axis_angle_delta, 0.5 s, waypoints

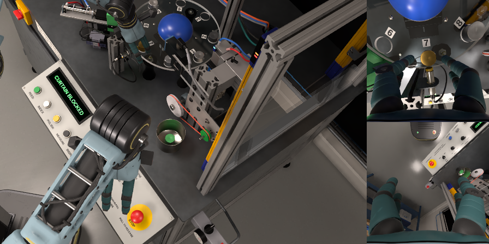R 456 28 420, 0 0 -100, 0 100 0, 112, tips 19 -66 131, 19 66 131, -19 66 131, -19 -66 131. L 384 557 136, 20 15 -97, 60 -80 0, 50, tips 19 33 131, 19 -33 131, -19 -61 131, -19 54 131. Camera 522 -224 1166, 4 46 -89, 98 14 12

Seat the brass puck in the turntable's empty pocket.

right position: 0.0 0.0 0.0; rotation: 0.71 -0.70 0.01 0.1
left position: 0.1 0.1 5.6; gripper: 5.0; thumb: 0.0 0.0 0.0; index: 0.0 0.0 0.0; middle: 0.0 0.0 0.0; ring: 0.0 0.0 0.0
